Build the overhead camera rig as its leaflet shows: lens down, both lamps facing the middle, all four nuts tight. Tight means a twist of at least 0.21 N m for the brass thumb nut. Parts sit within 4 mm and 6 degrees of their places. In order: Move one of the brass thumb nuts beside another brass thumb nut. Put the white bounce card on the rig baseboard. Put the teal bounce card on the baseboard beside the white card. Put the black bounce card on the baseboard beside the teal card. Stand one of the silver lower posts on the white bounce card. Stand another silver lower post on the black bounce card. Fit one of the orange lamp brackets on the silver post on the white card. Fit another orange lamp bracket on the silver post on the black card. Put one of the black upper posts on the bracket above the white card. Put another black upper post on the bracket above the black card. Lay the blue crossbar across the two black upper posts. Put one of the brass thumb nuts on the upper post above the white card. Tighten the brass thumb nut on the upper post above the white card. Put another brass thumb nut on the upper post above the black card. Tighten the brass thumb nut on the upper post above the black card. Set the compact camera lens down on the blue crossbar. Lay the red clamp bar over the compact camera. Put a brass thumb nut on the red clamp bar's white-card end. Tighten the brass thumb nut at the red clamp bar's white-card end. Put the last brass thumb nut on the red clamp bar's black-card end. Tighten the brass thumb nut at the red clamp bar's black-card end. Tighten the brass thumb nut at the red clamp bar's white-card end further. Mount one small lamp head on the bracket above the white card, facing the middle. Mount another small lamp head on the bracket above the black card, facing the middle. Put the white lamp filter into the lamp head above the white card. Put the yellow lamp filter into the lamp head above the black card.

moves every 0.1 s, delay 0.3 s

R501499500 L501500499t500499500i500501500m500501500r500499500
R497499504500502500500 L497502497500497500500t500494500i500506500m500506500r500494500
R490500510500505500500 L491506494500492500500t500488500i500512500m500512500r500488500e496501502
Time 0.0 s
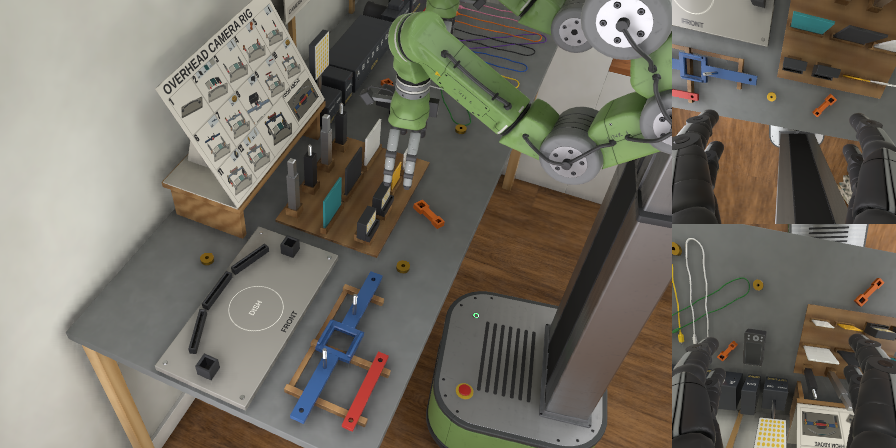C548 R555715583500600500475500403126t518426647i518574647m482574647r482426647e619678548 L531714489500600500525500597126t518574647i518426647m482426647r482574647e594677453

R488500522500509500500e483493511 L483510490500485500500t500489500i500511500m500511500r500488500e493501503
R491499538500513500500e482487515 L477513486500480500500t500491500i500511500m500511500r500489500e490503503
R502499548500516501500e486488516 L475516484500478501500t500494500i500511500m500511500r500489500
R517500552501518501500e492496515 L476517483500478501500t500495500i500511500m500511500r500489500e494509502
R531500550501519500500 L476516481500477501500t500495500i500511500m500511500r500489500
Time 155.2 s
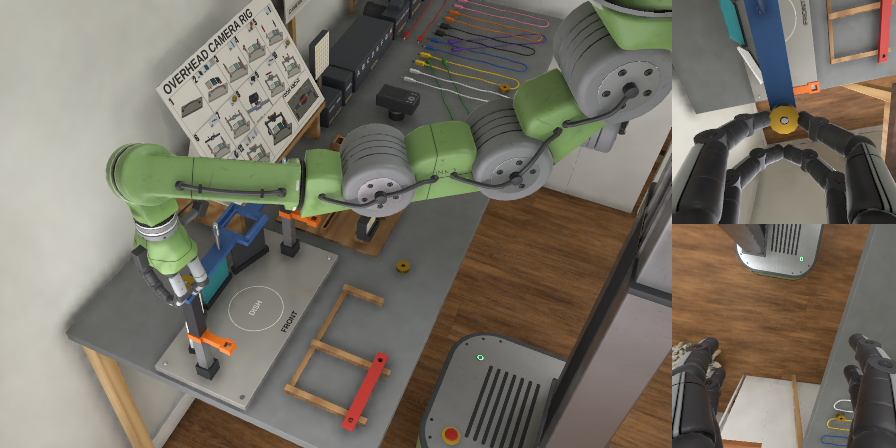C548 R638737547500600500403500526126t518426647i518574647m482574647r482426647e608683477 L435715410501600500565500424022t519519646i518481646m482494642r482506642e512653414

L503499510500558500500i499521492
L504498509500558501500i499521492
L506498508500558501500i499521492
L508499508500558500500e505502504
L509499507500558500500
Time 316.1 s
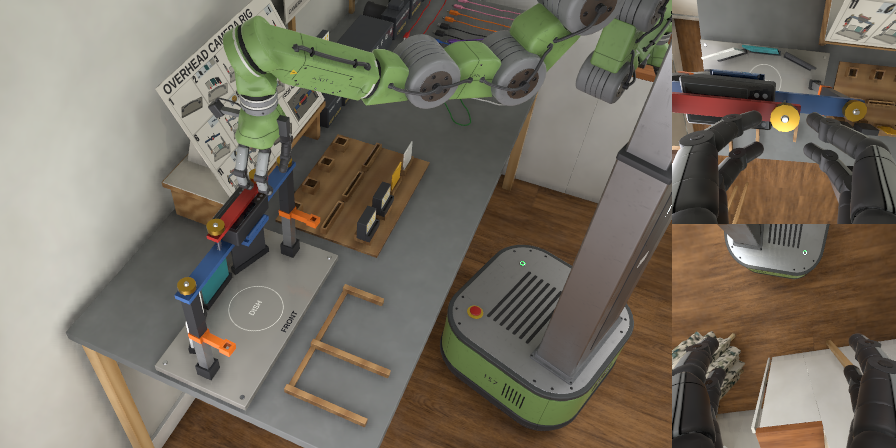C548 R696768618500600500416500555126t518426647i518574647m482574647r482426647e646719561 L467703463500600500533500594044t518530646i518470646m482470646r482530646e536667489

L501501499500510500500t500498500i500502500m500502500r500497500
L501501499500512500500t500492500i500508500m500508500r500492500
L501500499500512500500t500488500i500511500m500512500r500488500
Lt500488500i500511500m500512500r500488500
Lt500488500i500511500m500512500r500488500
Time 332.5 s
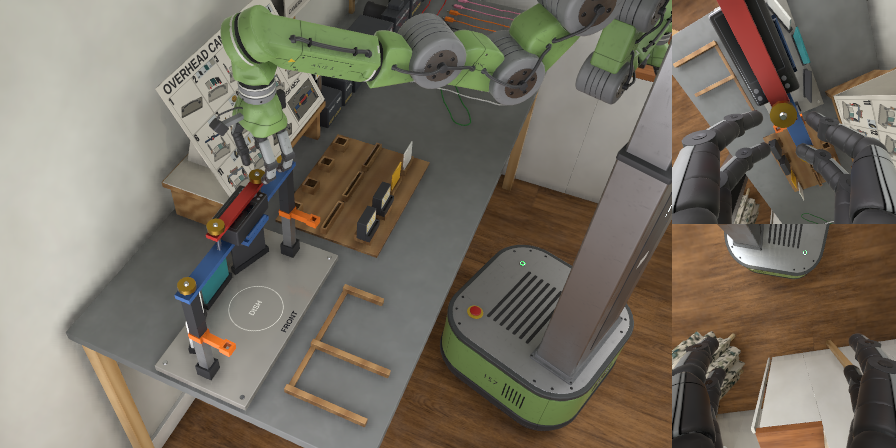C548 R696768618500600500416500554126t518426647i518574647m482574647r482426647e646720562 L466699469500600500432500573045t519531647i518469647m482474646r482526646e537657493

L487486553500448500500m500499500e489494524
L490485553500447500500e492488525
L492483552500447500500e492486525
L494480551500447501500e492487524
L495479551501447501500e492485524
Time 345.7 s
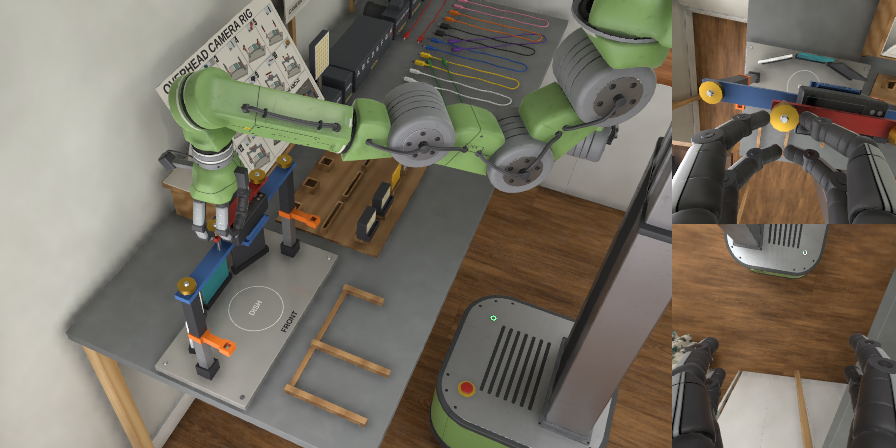C548 R652768580500600500403500526126t518426647i518574647m482574647r482426647e622719511 L453704433500600501528499596030t519523647i518477647m482490642r482509642e528658443

L499499508500447500500m500496501
L498499508500448500500r500503501e494504503
L498498507500456500500e496499503
L498498504500467500500e497498502
L500499502500482500500e497499501
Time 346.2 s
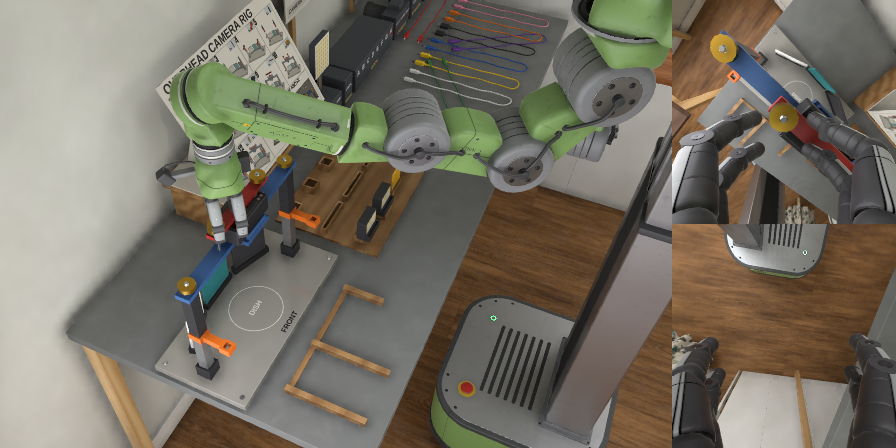C548 R652768580500600500403500526126t518426647i518574647m482574647r482426647e622719511 L453704436500600501460499592045t519530647i518470646m482471646r482528646e527663444

hold
L501498500500499500500
hold
hold
L502499501
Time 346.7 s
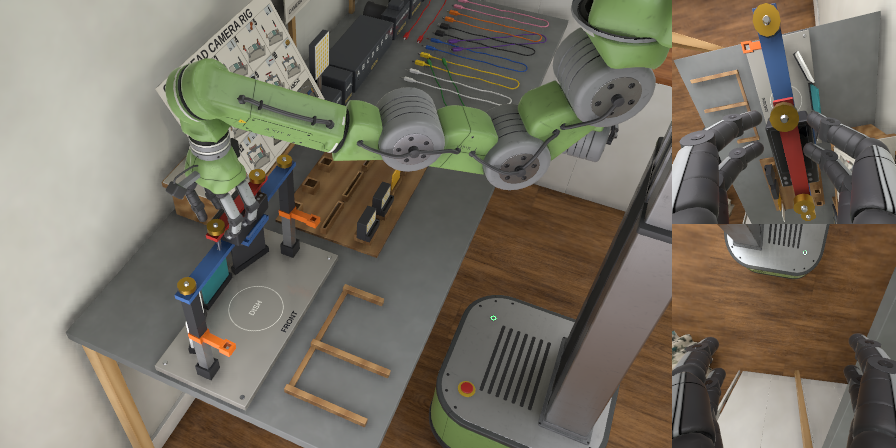C548 R652768580500600500403500526126t518426647i518574647m482574647r482426647e622719511 L452704438500600501421500561045t519530647i518470646m482470647r482530647e525663445

hold
L502499501500503501500
L502499501500507501500
L503500500500511500500t500494500i500505500m500506500r500494500
L503500500500512500500t500489500i500511500m500511500r500488500
L503500499500509500500t500488500i500512500m500512500r500488500
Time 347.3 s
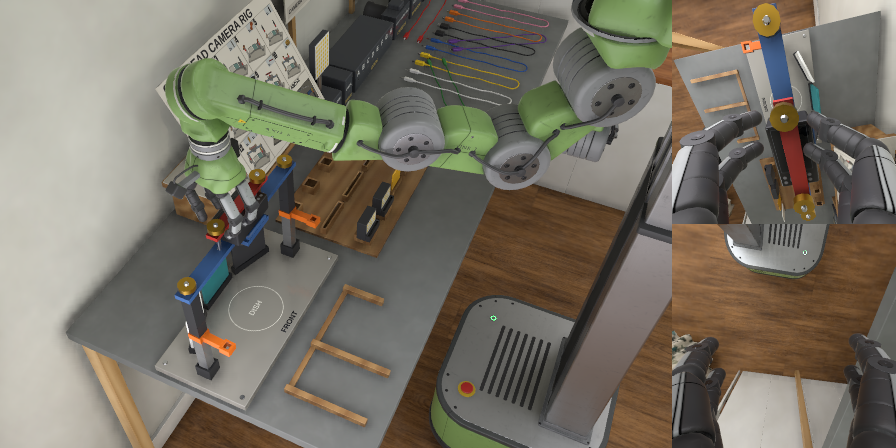C548 R652768580500600500403500526126t518426647i518574647m482574647r482426647e622719511 L452704438499600501423499563045t519530647i518470646m482470647r482530647e526663445

L502499500t500488500i500512500m500513500r500487500
Lt500498499i500502499m500503499r500497499
Lt500491495i500514494m500511494r500488494
Lt500483491i500527487m500521488r500479488
Lt500479490i500532484m500525486r500475486
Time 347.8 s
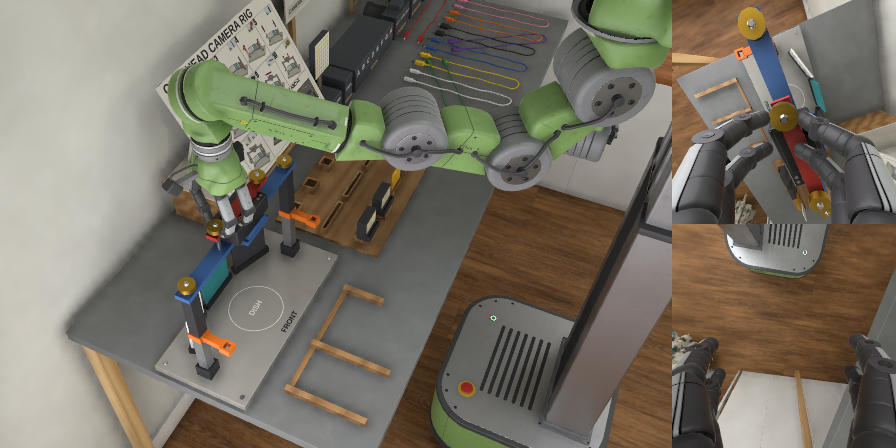C548 R652768580500600500403500526126t518426647i518574647m482574647r482426647e622719511 L452704438500600501432499574025t519519647i518479647m482483647r482517647e526662445

Li500531485m500517491r500483491
Lt500478491i500532485m500517492r500483492
Lt500478490
Lr500483491
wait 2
L502498500500503500500
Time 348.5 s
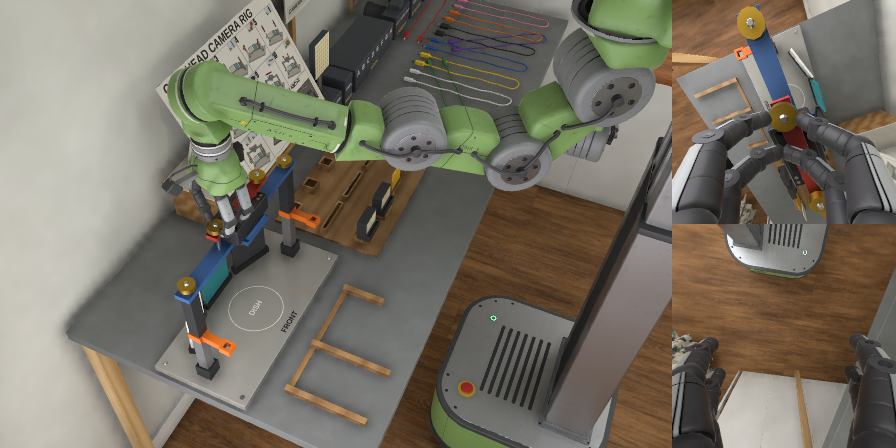C548 R652768580500600500403500526126t518426647i518574647m482574647r482426647e622719511 L452704438500600501432499574022t519518646i518480646m482495642r482505642e526662445

L502498499500507500500
L503498499499508500500
hold
hold
hold
hold
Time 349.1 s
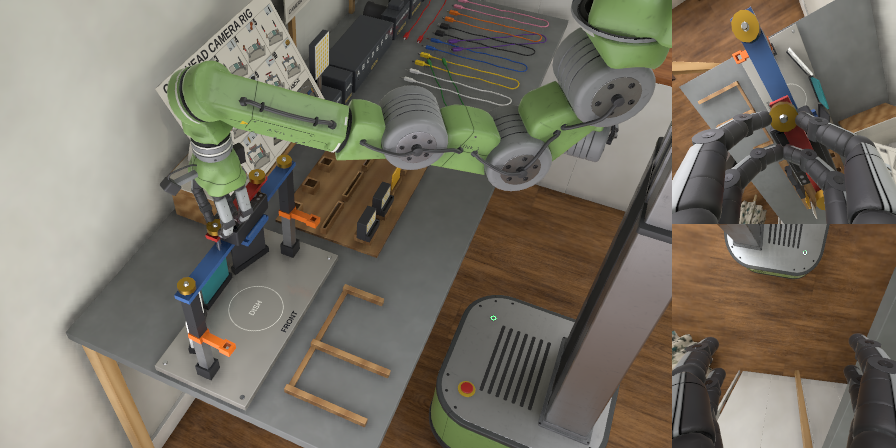C548 R652768580500600500403500526126t518426647i518574647m482574647r482426647e622719511 L453704437500600500439500579022t519518646i518480646m482495642r482505642e527662445

hold
L501498500
hold
hold
L502498499500505501500
L502498498500509501500
L502498499500507500500
L502498499500503500500
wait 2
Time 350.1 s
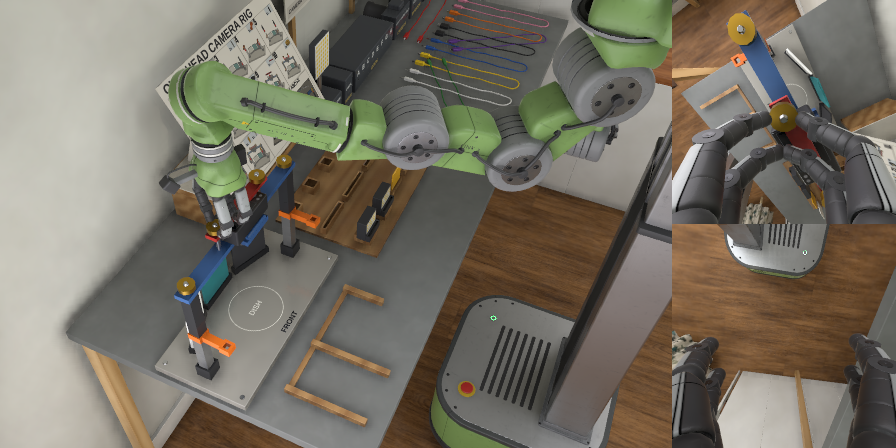C548 R652768580500600500403500526126t518426647i518574647m482574647r482426647e622719511 L453704437500600500445500584022t519518646i518480646m482495642r482505642e527661445

L502498500500505500500
L502498499500510500500
L502498498500512500500
L502498498500511500500
L502498499500507501500
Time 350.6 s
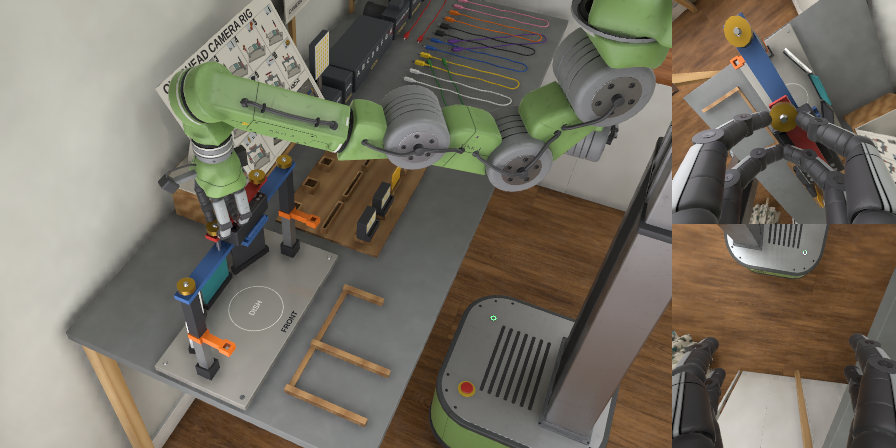C548 R652768580500600500403500526126t518426647i518574647m482574647r482426647e622719511 L453704437500600501450499587022t519518646i518480646m482495642r482505642e527661444

L502498500500503501500
hold
hold
L501498499499505500500
L501498499499510500500
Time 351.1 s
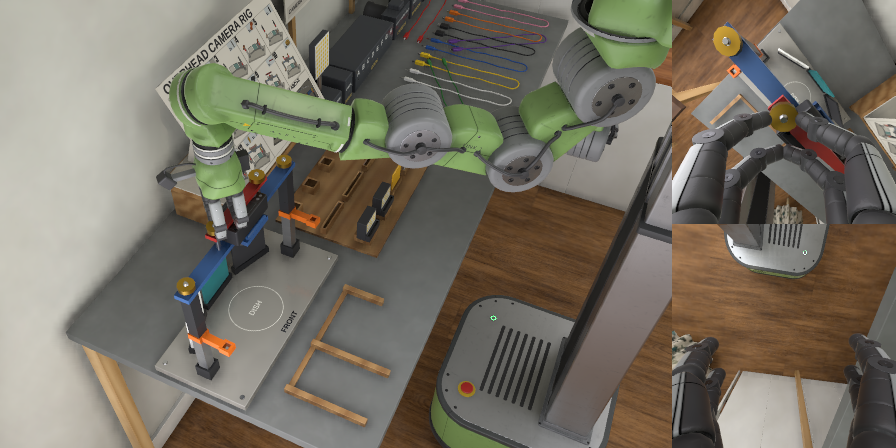C548 R652768580500600500403500526126t518426647i518574647m482574647r482426647e622719511 L453704436500600501461499592022t519518646i518480646m482495642r482505642e528660444

L502498498500512500500e499501499
L502498498500511500500
L502498499500507501500
L502498500500503501500
hold
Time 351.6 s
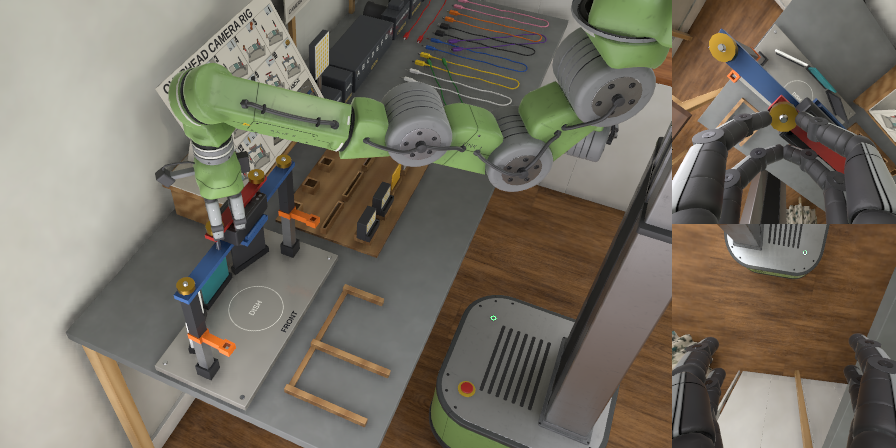C548 R652768580500600500403500526126t518426647i518574647m482574647r482426647e622719511 L453704435501600501474500597022t519518646i518480646m482495642r482505642e527660444

hold
L501498499500505500500
L502498499500510500500
L502498498500512500500
L502498498500511500500
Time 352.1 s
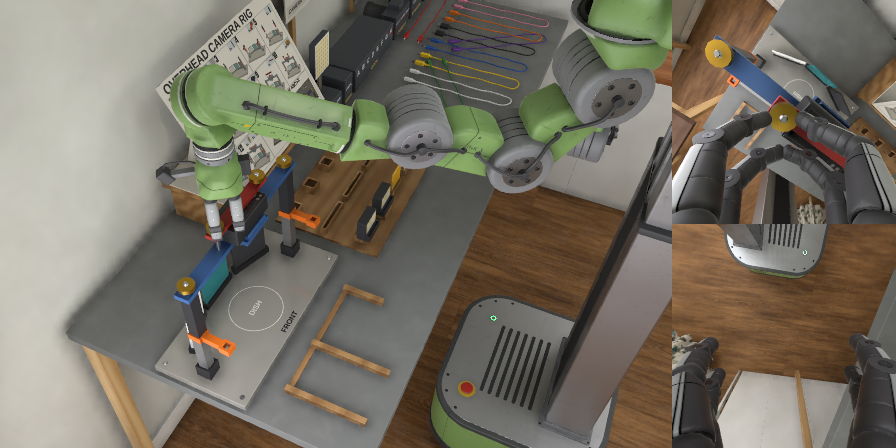C548 R652768580500600500403500526126t518426647i518574647m482574647r482426647e622719511 L453704435500600501478499598022t519518646i518480646m482495642r482505642e528660444

L501498499500507500500
hold
L501498500500501501500
L502498500
hold
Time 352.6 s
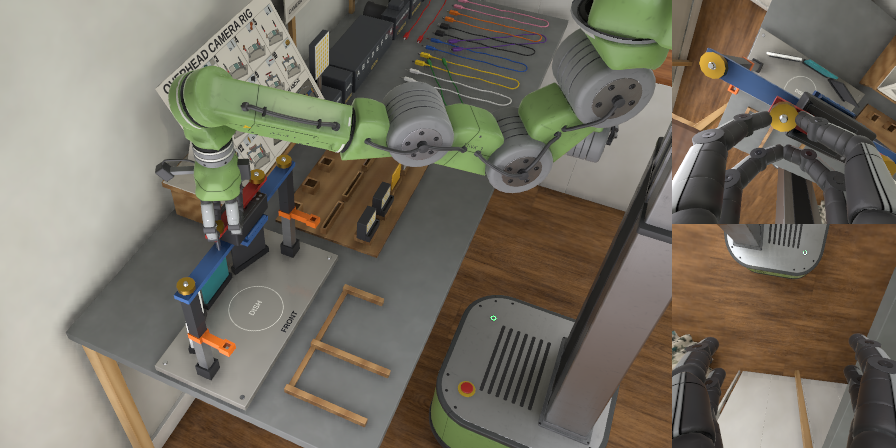C548 R652768580500600500403500526126t518426647i518574647m482574647r482426647e622719511 L453704434501600501495499600022t519518646i518480646m482495642r482505642e528659444

hold
L502498500500505500500
L502498499500511500500
Re501499500 L501498498500516500500e498502499
L501498497500519501500i501532484
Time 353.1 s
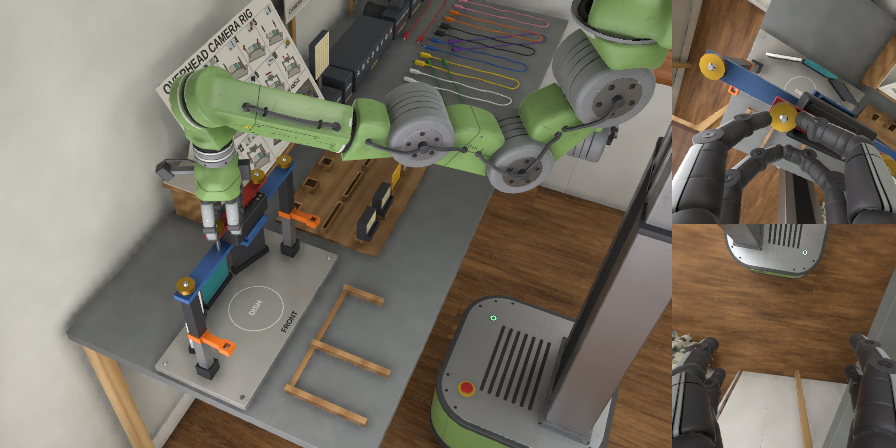C548 R652768580500600500403500526126t518426647i518574647m482574647r482426647e622719511 L453704434500600501496499600022t519518646i518480646m482495642r482505642e528659444

L501498497500518501500i501532484
L501497498500514500500i501532484
L501497499500508500500i501532484
Li501532484
Li501532484
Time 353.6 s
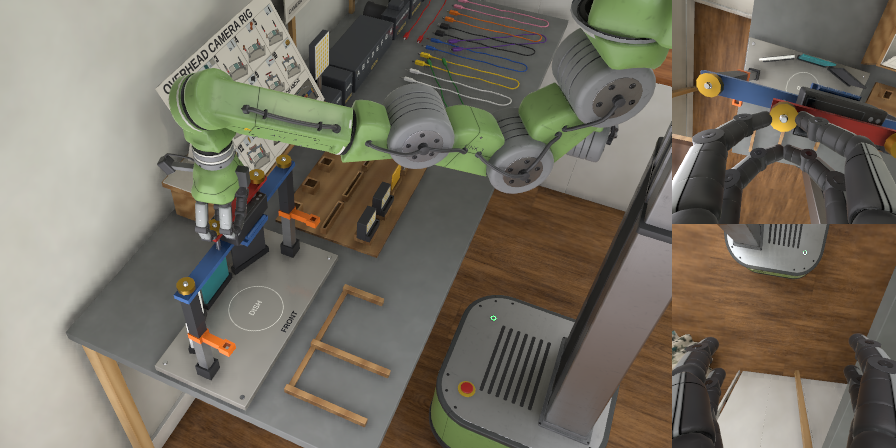C548 R652768580500600500403500526126t518426647i518574647m482574647r482426647e622719511 L453704433500600501525499597022t519518646i518480646m482495642r482505642e528658443

Li501532484
Lt499483493i501525490m500513493r500487493
Lt500494498i500509497m500505498r500495498
Lt500501500i500499500m500499500r500501500
L502497501t500501500i500499500m500499500r500501500
Lt500501500i500498500m500499500r500501500
Lt500501500i500498500m500498500r500502500
L502499501500498500500t500505500i500495500m500492501r500508501
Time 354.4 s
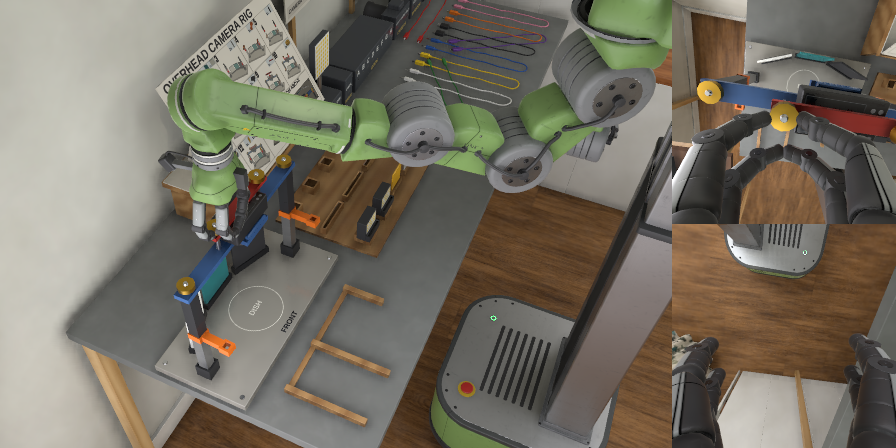C548 R652768580500600500403500526126t518426647i518574647m482574647r482426647e622719511 L453704433501600501529499596024t519520646i518480646m482494642r482506642e528658443

L502499502500488500500t500510500i500491500m500482503r500518503
L502500505500476500500t500508500i500493500m500482503r500518503
L501500507500462500500i500497500m500486503r500514503
L501499508499452500500
L500498508500448500500m500496501r500504501
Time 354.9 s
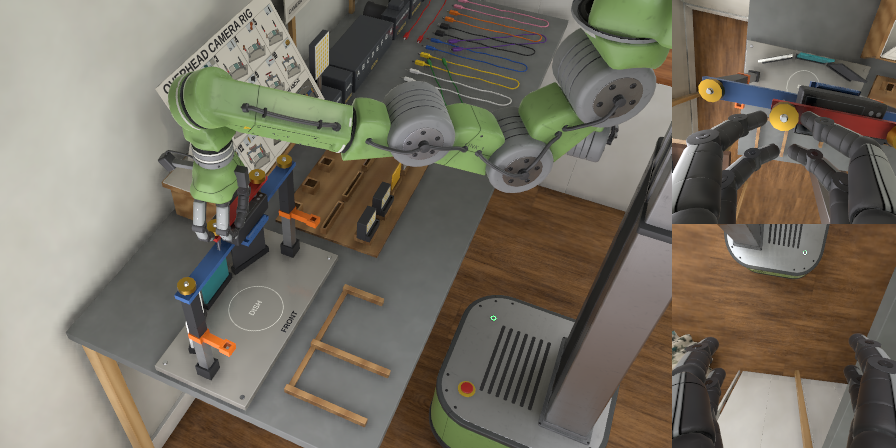C548 R652768580500600500403500526126t518426647i518574647m482574647r482426647e622719511 L453703433500600501523499597036t519526646i518474646m482485644r482515644e528658443

L499499508500449500500
L498499506500456500500e496500503
L498499504500467500500e497497502
L499499502500481500500
hold
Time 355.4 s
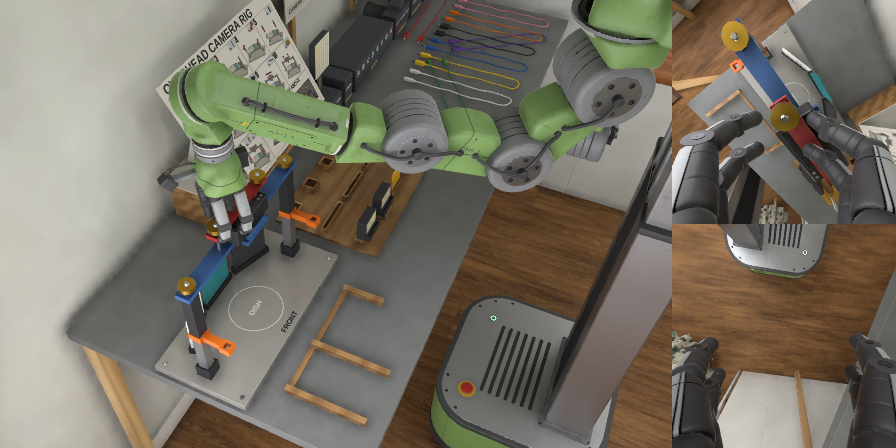C548 R652768580500600500403500526126t518426647i518574647m482574647r482426647e622719511 L453704437500600501438500578044t519530646i518470646m482471647r482529647e526663445

hold
hold
L501499500500505501500t500497500i500503500m500503500r500497500
L501500500500508501500t500492500i500508500m500508500r500492500
L501500500500506500500t500488500i500512500m500512500r500488500
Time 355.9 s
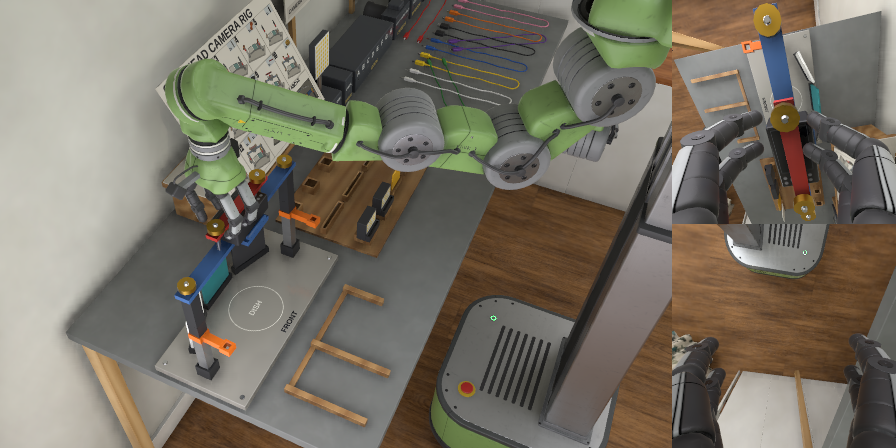C548 R652768580500600500403500526126t518426647i518574647m482574647r482426647e622718511 L452704438500600501421500561044t519530646i518470646m482471647r482529647e525663445

L502499500t500488500i500512500m500512500r500488500
L502498500500501500500t500488500m500512500r500488500
Lt500496498i500508497m500505498r500495498
Lt499488494i500521491m500514493r500486493
Lt499481489i500533483m500522486r500478486
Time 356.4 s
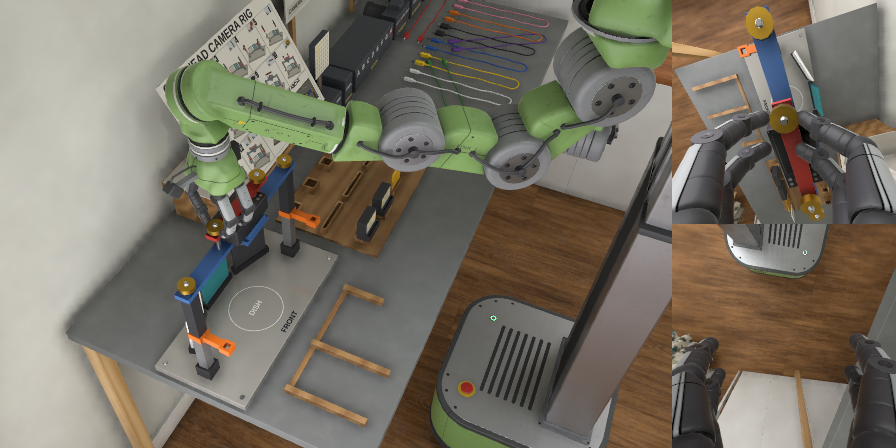C548 R652768580500600500403500526126t518426647i518574647m482574647r482426647e622718511 L452704437500600501426500567026t519520647i518478648m482483647r482517647e526662445

Lt500478489i500532483m500521487r500479487
Lt500478491i500531486m500515493r500485493
Lt500486495i500521493m500505499r500494499
Lt500489497i500516495m500501501r500498501
Lt500487496i500520493m500505498r500495498
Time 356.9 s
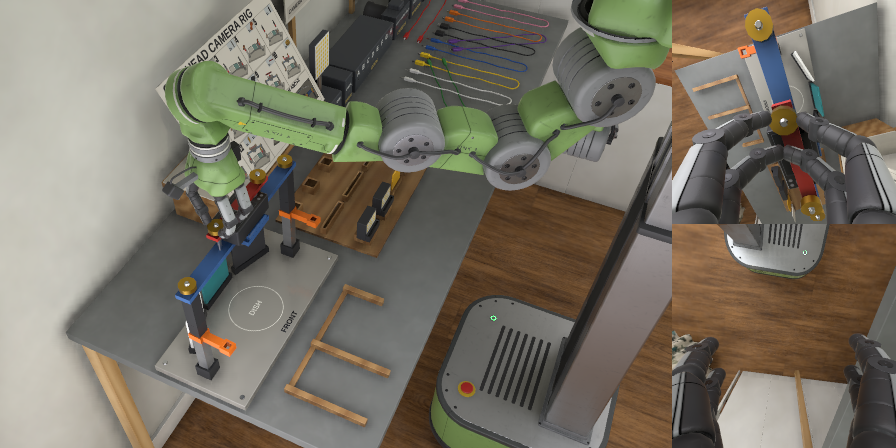C548 R652768580500600500403500526126t518426647i518574647m482574647r482426647e622718511 L452704437500600501426500568022t519518646i518480646m482495641r482505641e526663445

L502498501500501500500t500484494i500524490m500509496r500491495
L502499500500505500500t500482493i500527489m500512494r500488494
L502499500500508500500t500480491i500530486m500515492r500486492
L503498500500506500500t499482492i500528488m500512494r500488494
Lt499485494i500524491m500508496r500492496
Lt499483493i500527489m500511495r500489495
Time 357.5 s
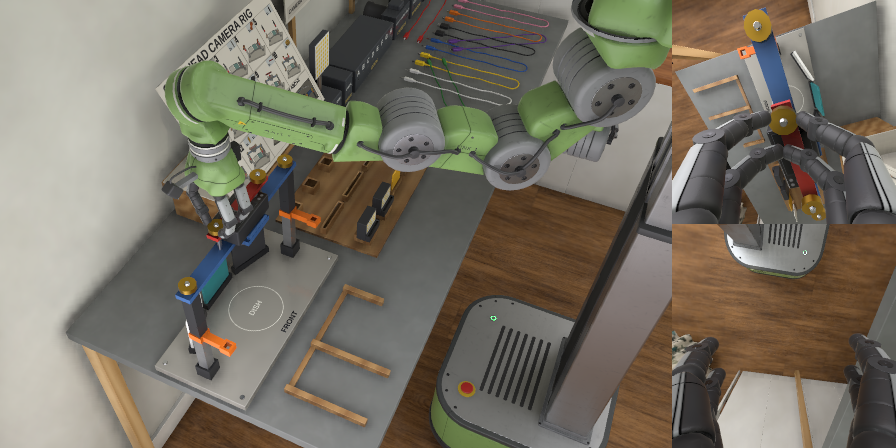C548 R652768580500600500403500526126t518426647i518574647m482574647r482426647e622718511 L452704437500600501430500571022t519518647i518480647m482494642r482505642e526662445

Lt500480491i500530486m500514492r500486492
L502499501500501501500t500477490i500534483m500518490r500482490
L502499501500506501500
L503499500500510500500r500482490
L503498500500512500500
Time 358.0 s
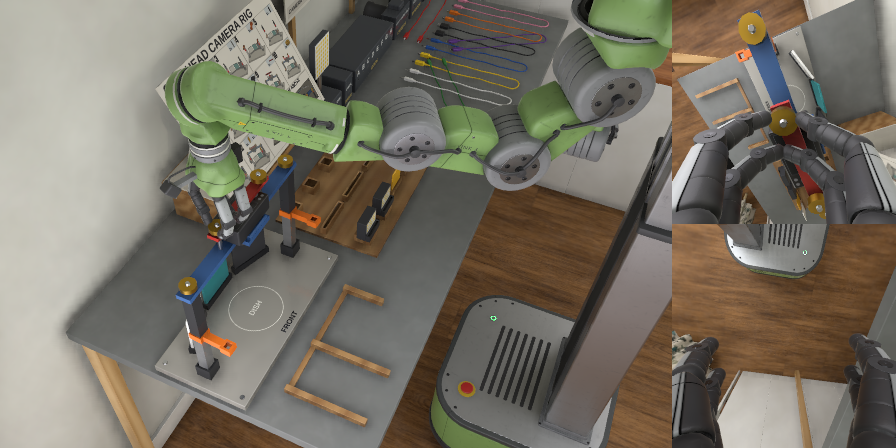C548 R652768580500600500403500526126t518426647i518574647m482574647r482426647e622718511 L452704437500600501432499574022t519518646i518480647m482495642r482505642e526662445

L503498500500511500500
L503499501500507500500
hold
hold
L502498500500506500500
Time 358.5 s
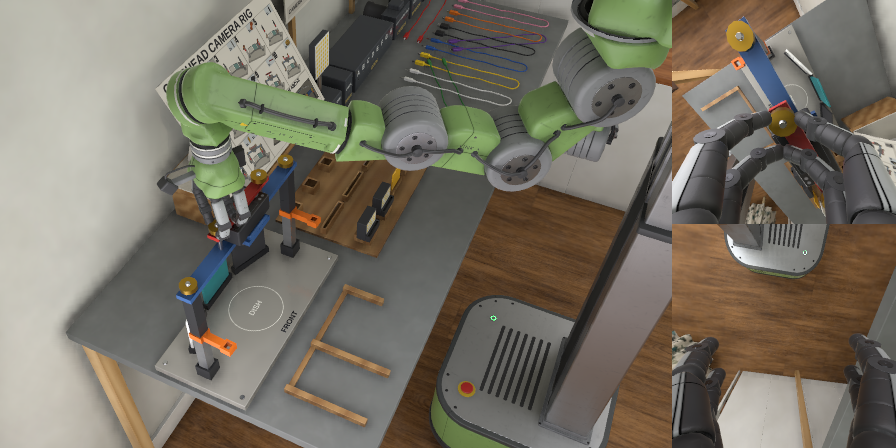C548 R652768580500600500403500526126t518426647i518574647m482574647r482426647e622718511 L452704436500600501445499584021t519517646i518480647m482495642r482505642e526661444

L503498500500510500500
L503499499500512500500
L503499499500512500500
hold
hold
